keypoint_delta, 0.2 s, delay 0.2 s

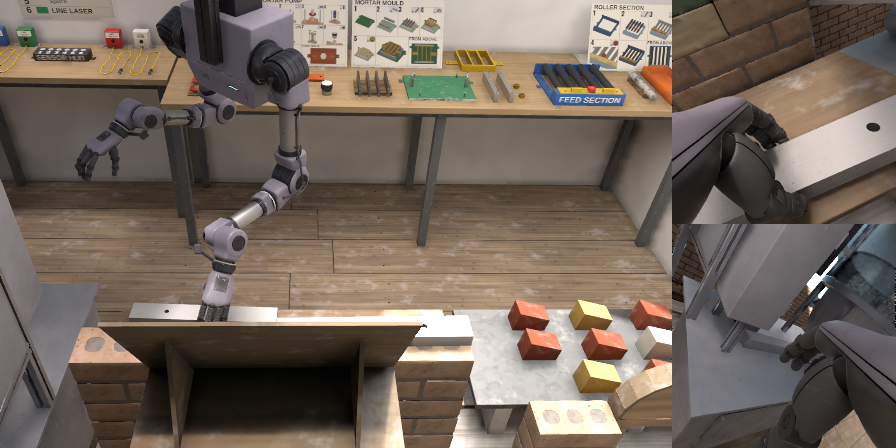R -703 1106 1585, -21 94 -25, -58 -33 -74, 86, tips 15 -4 124, 25 97 126, 5 97 126, -15 97 122, -38 96 106. L -321 1265 1149, -31 95 -3, -2 2 100, 50, tips 14 -13 124, 23 -78 125, 5 -78 126, -14 -79 121, -36 -84 110. Base. Camera 1297, 2 63 78, 100 -3 0

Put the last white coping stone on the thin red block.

R500500497502501504497498497t500500500i500500500m500500500r500500500l500500500 L502412453500499482500499512t504464490i498520495m500513497r500505500l500500500 B500500500
